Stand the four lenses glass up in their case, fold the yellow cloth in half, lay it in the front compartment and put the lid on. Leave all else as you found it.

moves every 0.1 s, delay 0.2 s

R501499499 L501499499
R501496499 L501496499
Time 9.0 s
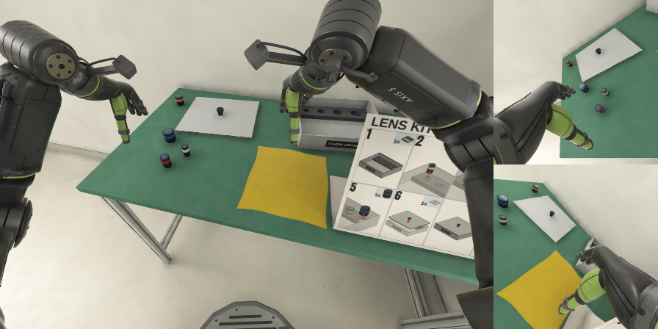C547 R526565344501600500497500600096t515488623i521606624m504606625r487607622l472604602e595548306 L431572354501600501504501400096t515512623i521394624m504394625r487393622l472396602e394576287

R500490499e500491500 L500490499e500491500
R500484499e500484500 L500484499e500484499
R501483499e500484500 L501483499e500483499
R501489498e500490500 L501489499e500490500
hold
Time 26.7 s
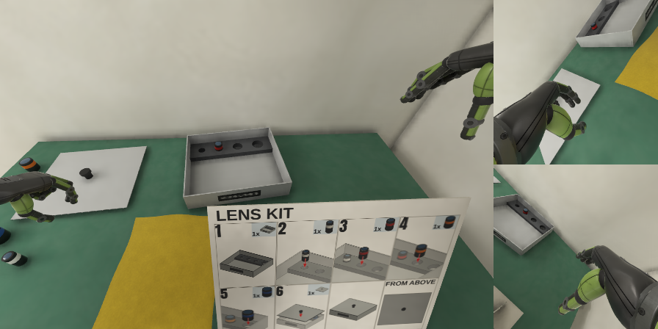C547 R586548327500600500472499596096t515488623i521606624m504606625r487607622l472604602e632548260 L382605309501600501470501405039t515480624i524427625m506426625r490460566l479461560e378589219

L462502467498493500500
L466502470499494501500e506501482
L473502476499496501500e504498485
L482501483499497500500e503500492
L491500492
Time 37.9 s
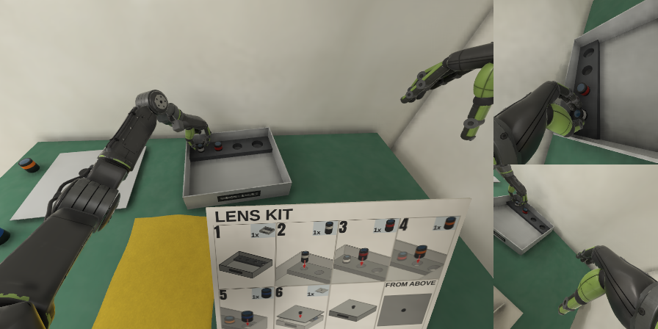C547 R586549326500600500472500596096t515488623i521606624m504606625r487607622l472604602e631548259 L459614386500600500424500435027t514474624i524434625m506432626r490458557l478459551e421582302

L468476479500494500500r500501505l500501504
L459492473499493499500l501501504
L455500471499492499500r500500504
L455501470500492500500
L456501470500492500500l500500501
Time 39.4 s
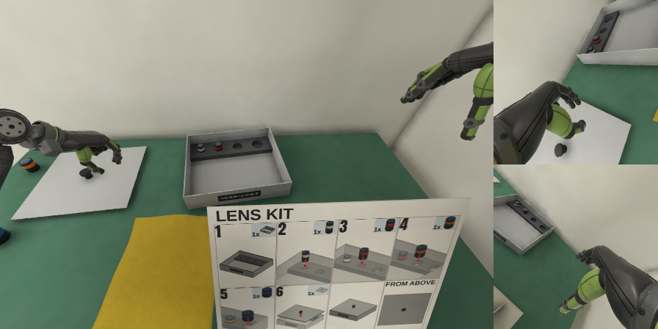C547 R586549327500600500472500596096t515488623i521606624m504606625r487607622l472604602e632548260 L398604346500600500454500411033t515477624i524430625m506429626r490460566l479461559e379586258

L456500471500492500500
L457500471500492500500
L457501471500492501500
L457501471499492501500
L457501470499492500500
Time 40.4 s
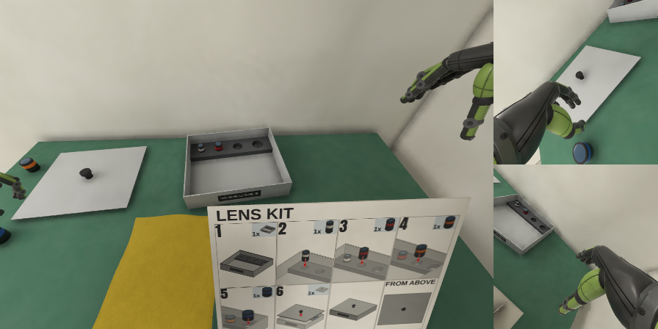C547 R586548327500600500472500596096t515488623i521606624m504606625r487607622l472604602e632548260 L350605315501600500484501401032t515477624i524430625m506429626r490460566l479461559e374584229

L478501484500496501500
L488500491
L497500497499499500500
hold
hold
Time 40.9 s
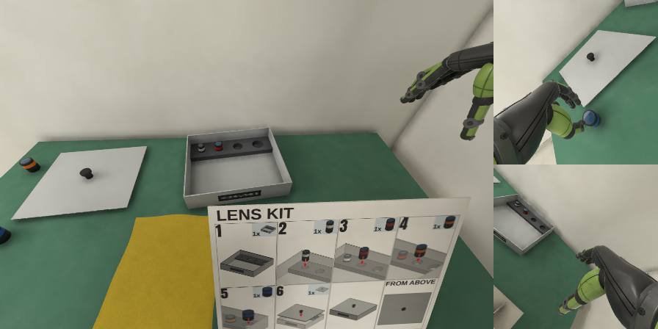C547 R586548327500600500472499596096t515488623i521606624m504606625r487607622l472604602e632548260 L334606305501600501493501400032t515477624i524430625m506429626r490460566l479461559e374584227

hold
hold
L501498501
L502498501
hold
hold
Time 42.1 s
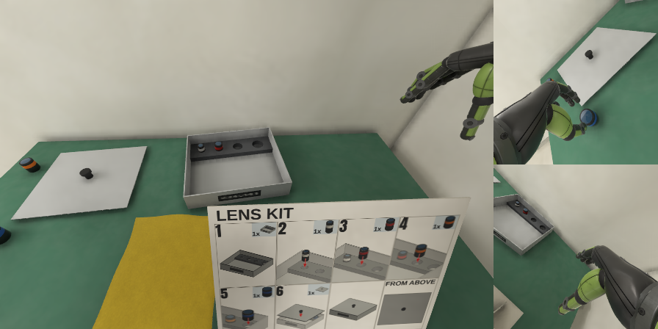C547 R586548327500600500472500596096t515488623i521606624m504606625r487607622l472604602e632548260 L335612305501600500493500400057t515489624i524417625m506417625r490460566l479461559e375587227

L501517499
L501510499
hold
hold
hold
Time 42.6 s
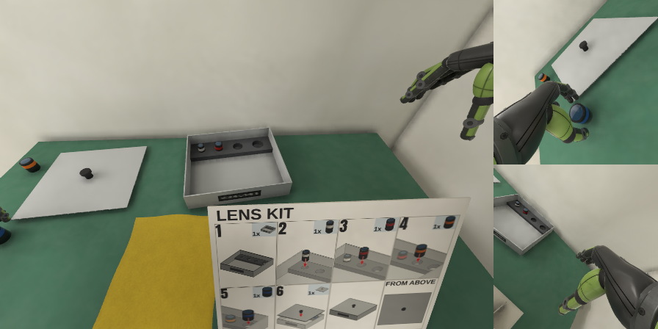C547 R586548327500600500472500596096t515488623i521606624m504606625r487607622l472604602e632548260 L335621304500600500493500400064t515493624i524414625m506413625r490460566l479461559e377591226

Lt500486500i500513500m500512500
hold
Lt500487500i500512500m500512500
Lt500491500m500510500
Lt500498500i500499500m500504500
Li500502500m500501500
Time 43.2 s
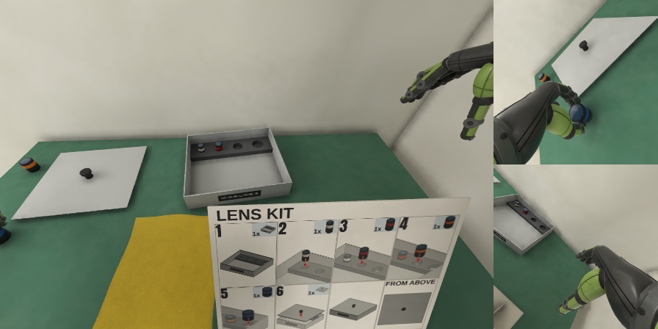C547 R586548327500600500472500596096t515488623i521606624m504606625r487607622l472604602e632548260 L335621304500600500493500400038t515479624i524427625m506426625r490460566l479461559e377591226

Lt501491498i499506499m500504498r500500498l500499498
Lt502483496i499510498m500508497r500500497l501500497
L501490500t501487497i499507499m500506498l501500497
L501473500t501485497i499509499m500508498r500500497l501499497
L506458504t501484497m500509498r500500497l500500498
L514452509t501484496i499510498l500500498e490480503
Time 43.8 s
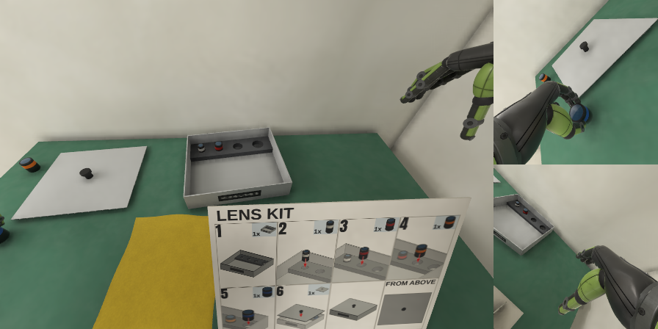C547 R586548327500600500472500596096t515488623i521606624m504606625r487607622l472604602e632548260 L335616304500600500493500400035t515478624i524428625m506427625r490460562l479461556e377589226

L525459516500502500500t501481495m500510497r500500497l500500498
L537473523499503500500t501479494i499511497m500510497l500499498
L544486528499504500500r500499497l500499498
L546494530500504500500l500499498
L546497531501503500500
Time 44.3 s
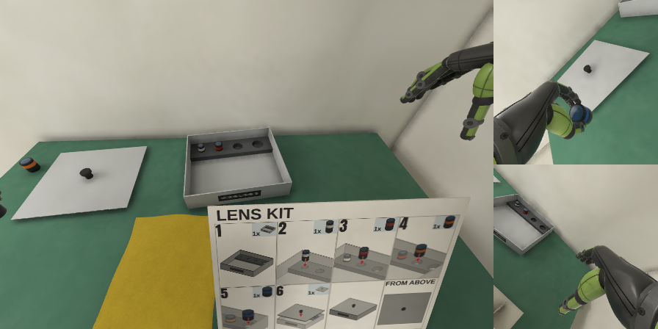C547 R586548327500600500472500596096t515488623i521606624m504606625r487607622l472604602e632548260 L348599313500600500490499401034t515478624i524429625m506428625r491460559l479460553e373582228

L546498530501503499500r499499499l500499499
L545498530501503499500
L544498529501503500500
L542498527501503500500t502479495i498510498m500511497r500499499
L539498526501503499500e501496525
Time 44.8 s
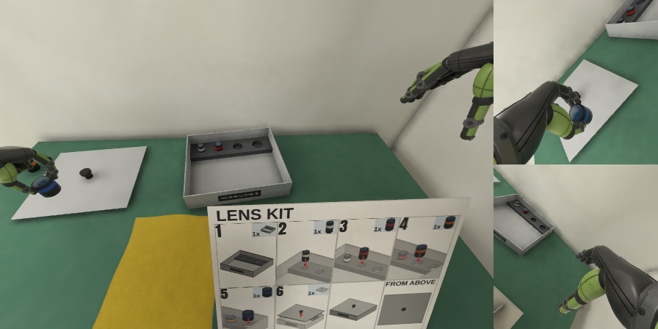C547 R586548327500600500472500596096t515488623i521606624m504606625r487607622l472604602e632548260 L373599329500600499483499401034t515478624i524430625m506428625r490458557l478458551e371576234

L538498526501503499500e508516533
L542499528501503499500e514524540
L545498529500503500500
L547497530500503500500
L547498530501504500500
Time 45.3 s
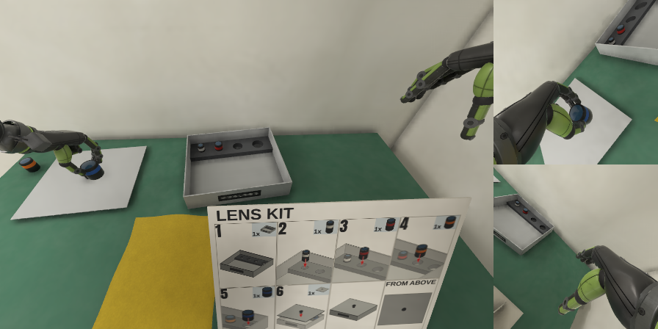C547 R586548327500600500472500596096t515488623i521606624m504606625r487607622l472604602e632548260 L398598346500600499477499403034t515478624i524429626m506428625r490458556l478458551e375579255

L546498530501504500500
L546497529501503500500
L546497529501503500500
L546498529500503500500
L546498529500504500500
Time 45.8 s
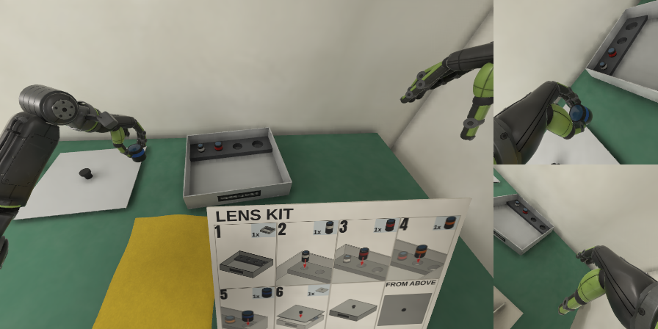C547 R586549327500600500472500596096t515488623i521606624m504606625r487607622l472604602e632548260 L423598362500600499471499404034t515478624i524429626m506428625r490458556l478458551e389584278

L545498529501504500500
L545498529501503500500
L544498528501503500500
L538498524501503500500
L530498519
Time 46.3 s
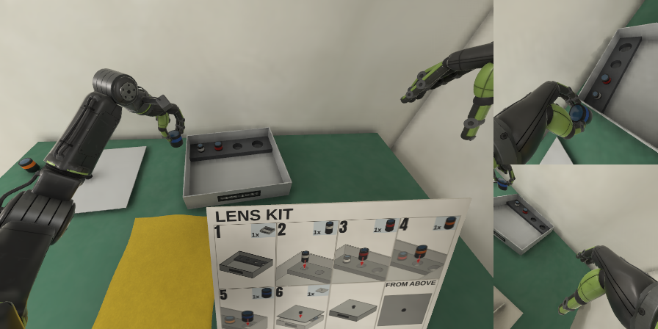C547 R586549326500600500472500596096t515488623i521606624m504606625r487607622l472604602e631548260 L446597377500600499465499406034t515478624i524429626m506428625r490458556l478458551e404583293

L517498511501501499500
hold
hold
hold
hold
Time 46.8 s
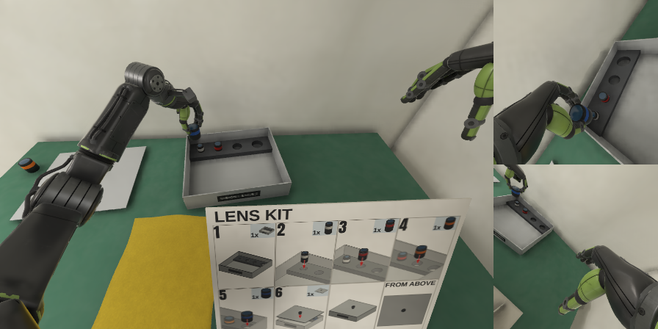C547 R586549326500600500472500596096t515488623i521606624m504606625r487607622l472604602e631548259 L457597384500600500462500407034t515478624i524429626m506428625r490458556l478458551e416579301

hold
hold
L498499498
hold
hold
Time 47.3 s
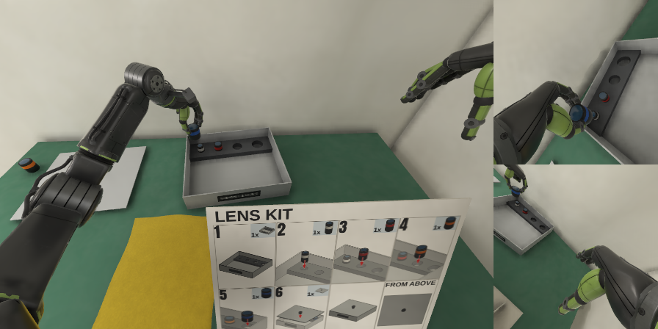C547 R586549326500600500472500596096t515488623i521606624m504606625r487607622l472604602e631548259 L457597384500600500462500407034t515478624i524429626m506428625r490458556l478458551e415580301

hold
hold
B499503493
B498508480
L498498498500500500500 B496514464
L497498498 B494520451
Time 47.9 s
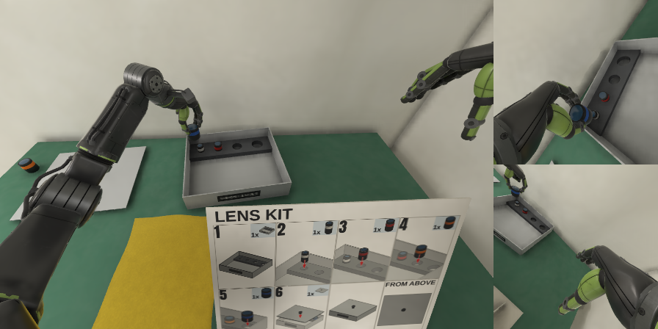C547 R586549326500600500472500596096t515488623i521606624m504606625r487607622l472604602e631548259 L456597384500600500462500407034t515478624i524429626m506428625r490458556l478458551e415580300

B493524441
B493527434
B493529430
B493529430
B493527433
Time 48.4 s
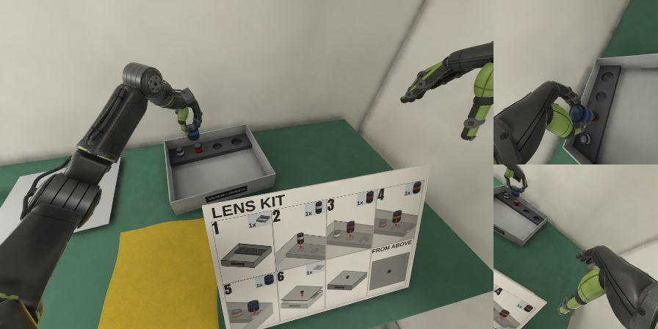C547 R585548326500600501472499596096t515488623i521606624m504606625r487607622l472604602e631548260 L456597384500600500462500407034t515478624i524429626m506428625r490458556l478458551e415580301

B494524440
B495520450
B496515463
B497509478
hold
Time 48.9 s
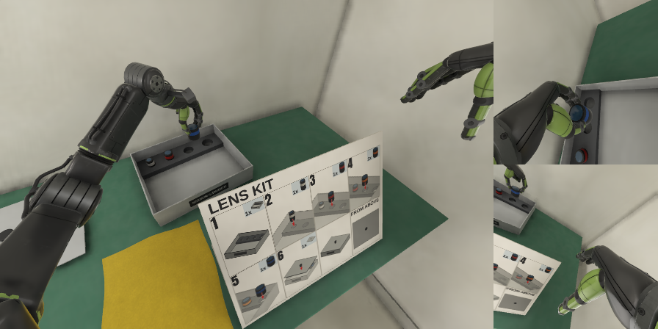C547 R586548327500600501472499596096t515488623i521606624m504606625r487607622l472604602e632548258 L457597385500600500462500407034t515478624i524429625m506428625r490458556l478458551e416580302

hold
L500501513 B500500500
L499505526
L498510527
L497515521
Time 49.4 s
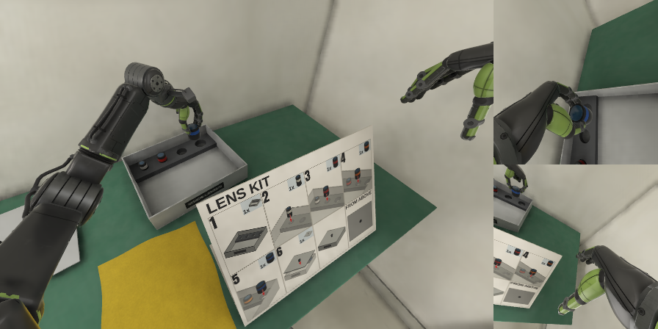C547 R586549327500600500472500596096t515488623i521606624m504606625r487607622l472604602e631548260 L456598387500600500462499407034t515478624i524429625m506428625r490458556l478458551e417579302

L498520512
L499522505
L499521501
L499517500
L499509499
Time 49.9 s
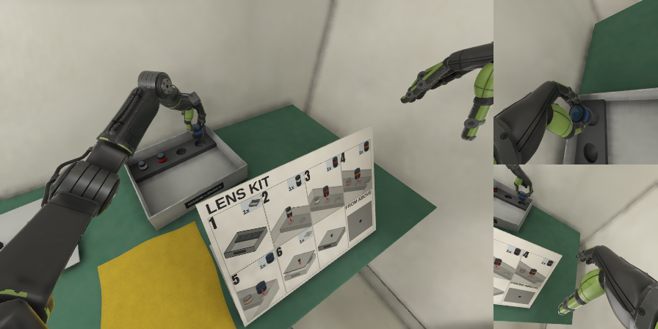C547 R586549326500600500472500596096t515488623i521606624m504606625r487607622l472604602e631548259 L456607397500600499462499407034t515478624i524430625m506428625r490458556l478458551e424577305

hold
Lt503480495m500512496
hold
L499499499
L500501498
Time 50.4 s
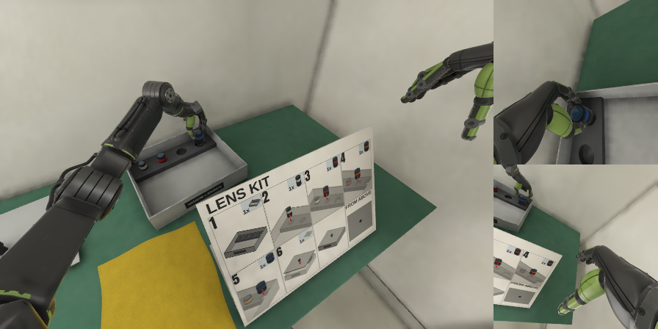C547 R586549326500600500472500596096t515488623i521606624m504606625r487607622l472604602e631548259 L456612397500600500462500407034t515478624i524430625m506428625r490458556l478458551e425579304

L501502497
L501503497
L500503498
L500504498
L499504498t500480495
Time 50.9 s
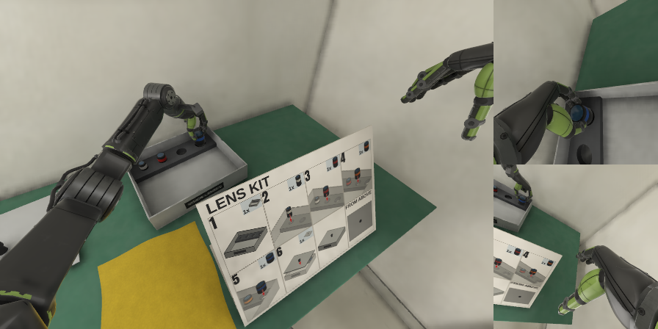C547 R586549326500600500472500596096t515488623i521606624m504606625r487607622l472604602e631548259 L456614397500600500462500407034t516478624i524430625m506428625r490458556l478458551e424580304

L499504499
L499504499
L500505499
L499505499
L499504499
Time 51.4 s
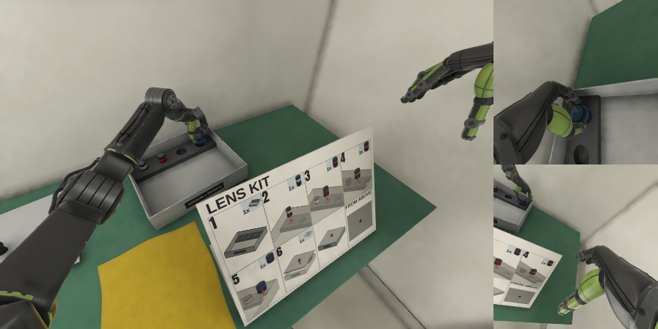C547 R586549326500600500472500596096t515488623i521606624m504606625r487607622l472604602e631548259 L456617396500600500462500407034t515478624i524430625m506428625r490458556l478458551e425582303

L499503499
L499504498
L499505498
L499506499
hold
